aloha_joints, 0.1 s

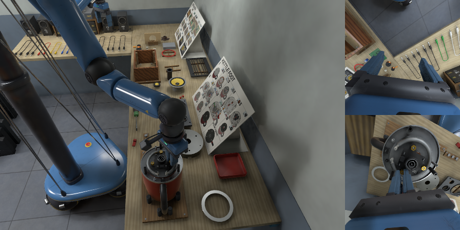R joints 85 28 71 0 -99 -79, 128 -736 217, 0 0 -100, 10 99 0, 9. L joints 12 18 97 0 -114 -3, 521 309 270, 0 0 -100, -16 99 0, 94. Torso joints 827. Base. Camera -160 -1034 841, 49 51 -70, 72 -70 0
[0.209, 0.310, 1.686, 0.000, -1.996, -0.049, 1.00, 1.478, 0.487, 1.240, -0.001, -1.725, -1.377, 0.10, 0.827, 0.000, 0.000, 0.000]

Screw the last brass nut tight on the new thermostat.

[0.210, 0.310, 1.686, 0.001, -1.996, -0.050, 1.00, 1.481, 0.496, 1.227, -0.002, -1.722, -0.910, 0.00, 0.827, 0.000, 0.000, 0.000]
